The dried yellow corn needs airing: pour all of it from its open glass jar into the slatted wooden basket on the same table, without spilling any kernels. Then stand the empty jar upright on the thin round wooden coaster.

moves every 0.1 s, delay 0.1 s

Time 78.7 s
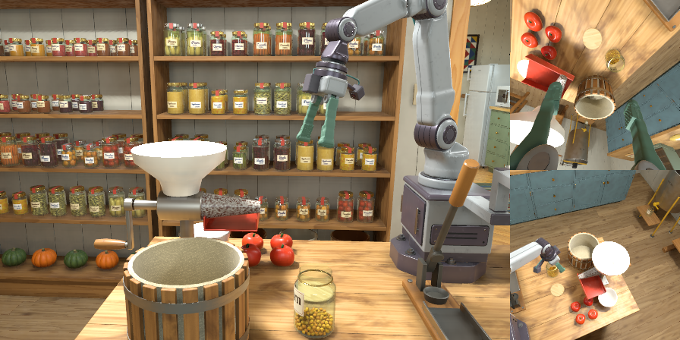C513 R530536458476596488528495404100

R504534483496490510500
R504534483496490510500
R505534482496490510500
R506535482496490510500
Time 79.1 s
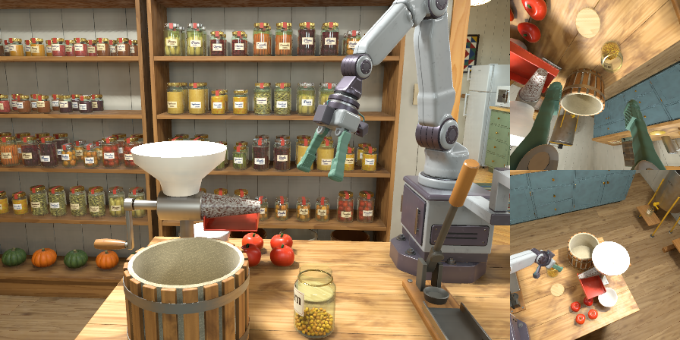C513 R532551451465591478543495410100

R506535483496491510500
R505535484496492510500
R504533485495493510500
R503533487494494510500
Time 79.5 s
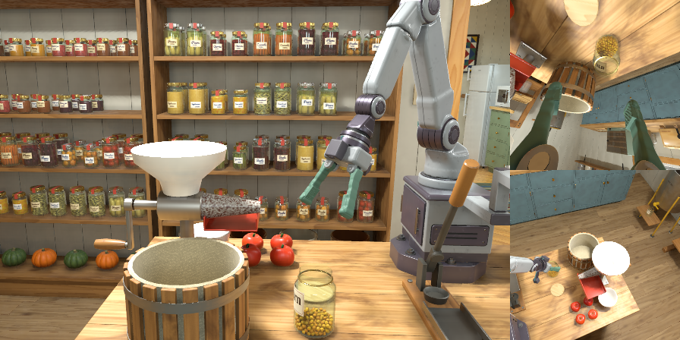C513 R534568443454583467556498417100

R502533490494495510500
R501531493494497509500
R501529494494498509500
R500524496495499508500
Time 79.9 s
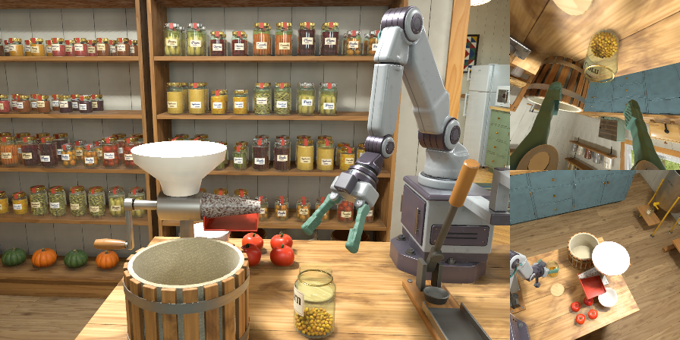C513 R535582439446572457561499421100

R500521497495499506500
R499517498496499505500
R498514499497500504500
R499510499498500503500
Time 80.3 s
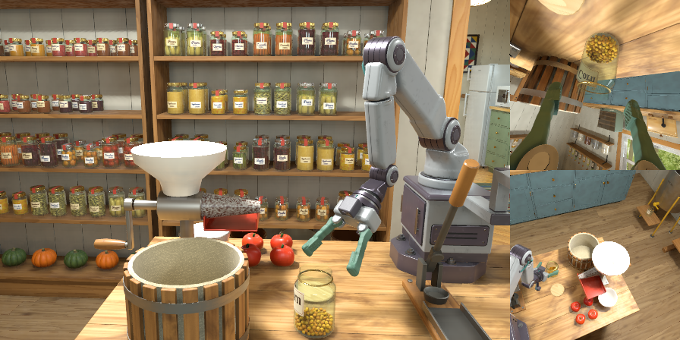C513 R535590438441565452563500422100

R500506499498500502500
R500503500
hold
hold
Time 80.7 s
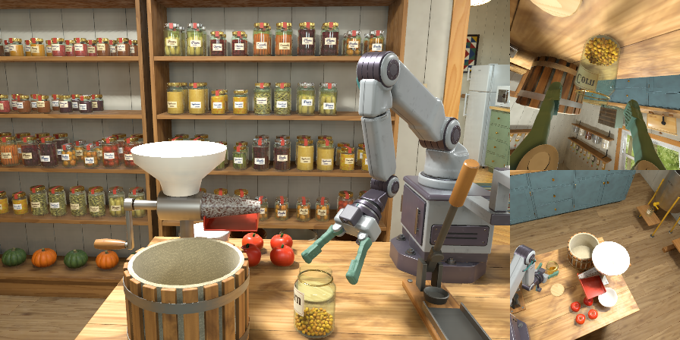C513 R535593438439562451562500422100

R499500500
R499502499
R498504498500500501500
R497508498499500502500
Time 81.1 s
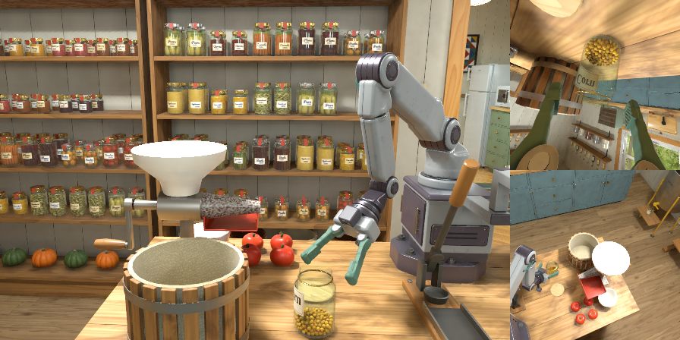C513 R534594438439562451562500422100

R495512497498500502500
R494515496497500503500
R493516495497500504500
R493517495497500504500
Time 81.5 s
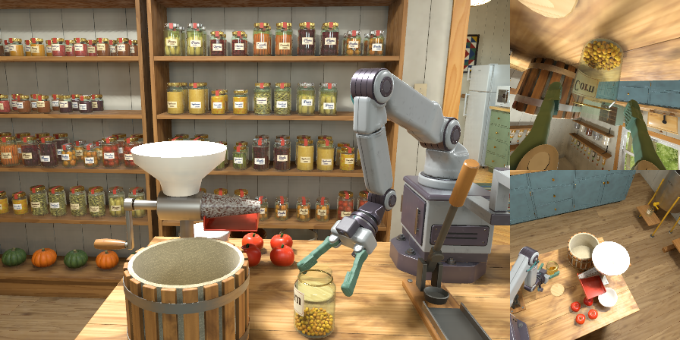C513 R532599436436558449563500422100

R493517495497500503500
R493515496498501503500
R494513497498501503500
R496510497498500502500
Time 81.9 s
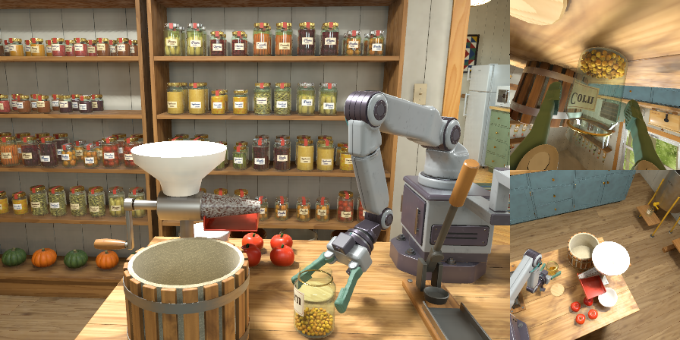C513 R529606434433552447562500421100

R497508498
R497505498499500501500
R498503499
R499501499
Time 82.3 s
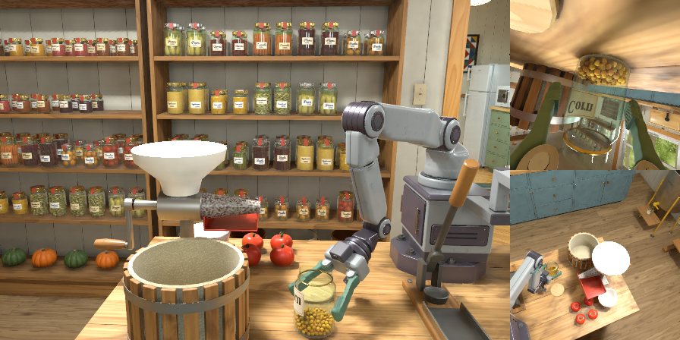C513 R528609433432550446562500422100

hold
hold
R500500500500500500460
R500500500500500500460
R500500500500500500460
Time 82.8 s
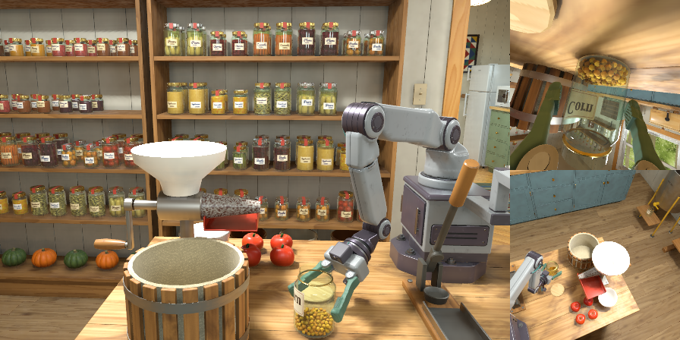C513 R527610433432550446562500422097

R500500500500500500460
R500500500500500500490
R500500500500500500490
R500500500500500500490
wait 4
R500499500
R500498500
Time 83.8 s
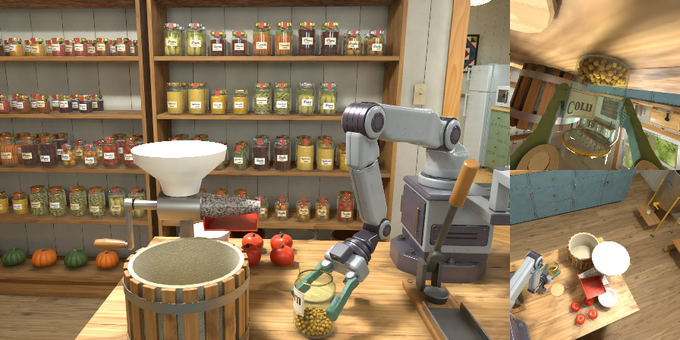C513 R528610433432550446562500422080

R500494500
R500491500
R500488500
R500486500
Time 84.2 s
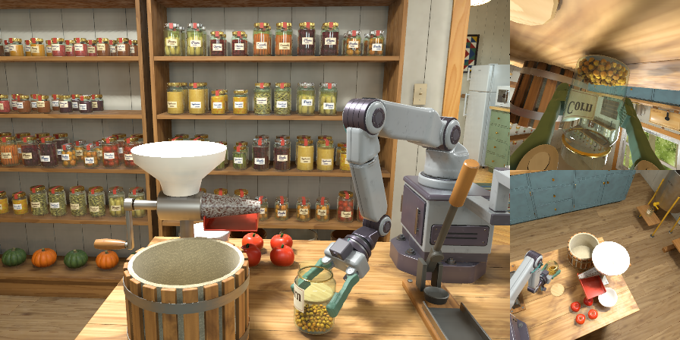C513 R528607433432550446562500422080

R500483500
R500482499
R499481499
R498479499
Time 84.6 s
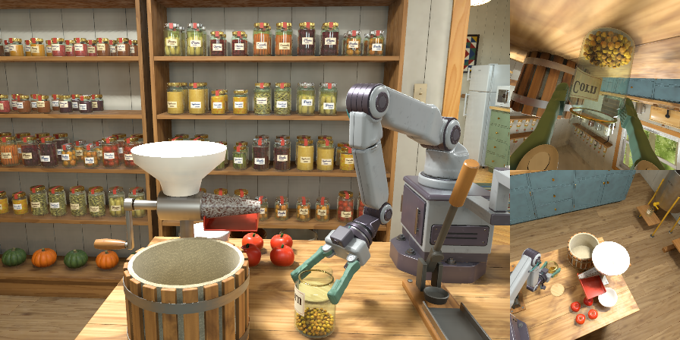C513 R528600433432550446562500422082

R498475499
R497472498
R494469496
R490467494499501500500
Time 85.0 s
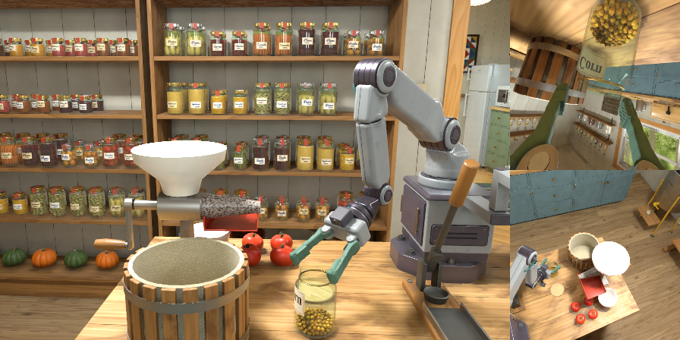C513 R526589432432550446562500422082

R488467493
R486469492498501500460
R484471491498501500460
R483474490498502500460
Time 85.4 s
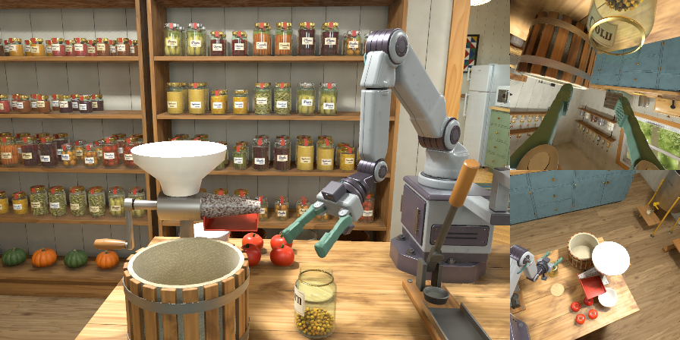C513 R521575429431549446561498421067

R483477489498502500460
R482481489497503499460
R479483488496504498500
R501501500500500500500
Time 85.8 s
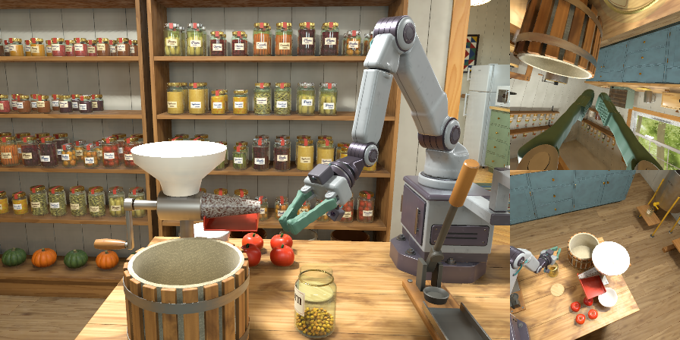C513 R513566424430548447558494419000

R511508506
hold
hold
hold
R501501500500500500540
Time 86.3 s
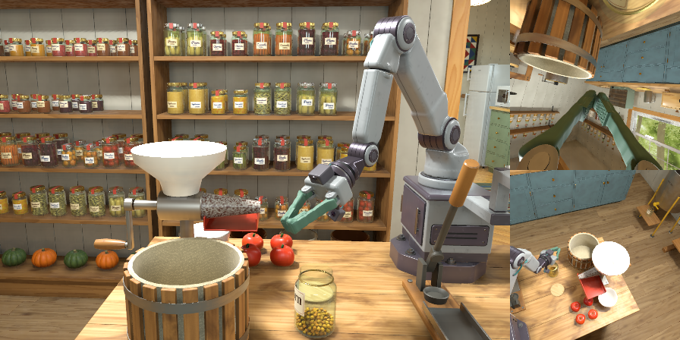C513 R515567425430548447558495419000

R502502501500500500540
R504503502501499500540
R505504503501499500540
R507506505500500500540
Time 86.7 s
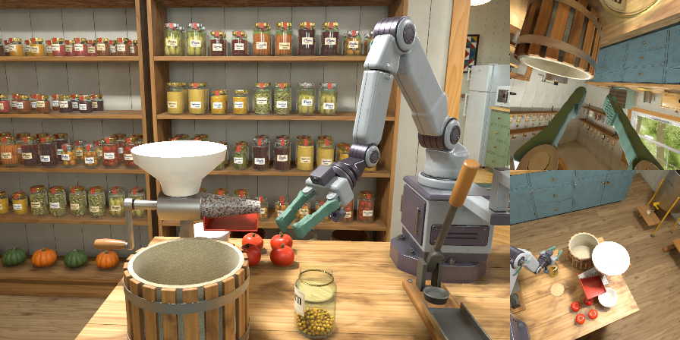C513 R515567425431548447559496419041

R510508506500500500540
R511511506501499501527
R511513507
R512515507501499500500
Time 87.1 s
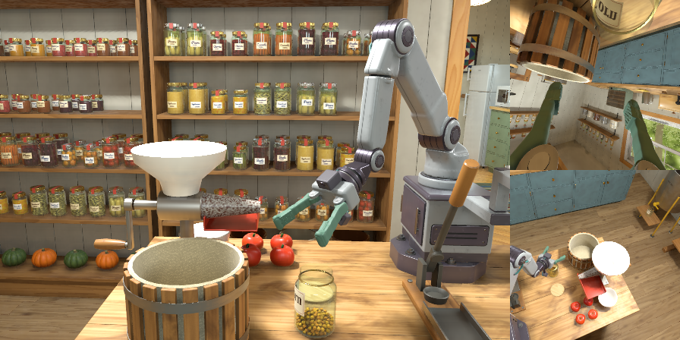C513 R519571428431548447559497420100

R512517507502499500500
R511520506502498500500
R509524506
R508528505501499501500
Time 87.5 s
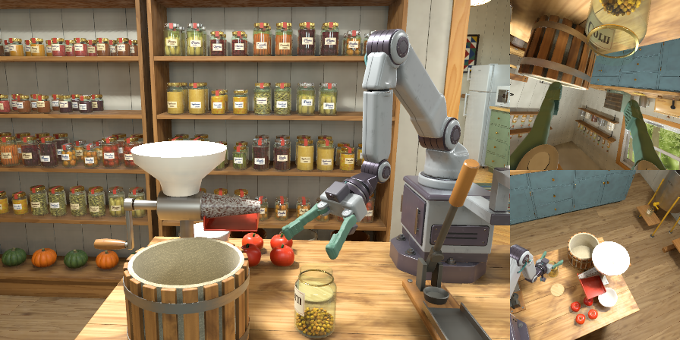C513 R524578431432549446561499421100

R508529505501499501500
R505529503501499500500
R502529501
R501528501
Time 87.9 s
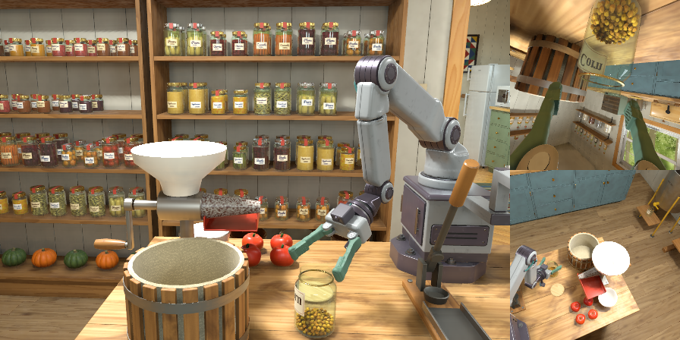C513 R527592432432550446562500422100

R501526501
R500523500
R499521500
R499518500
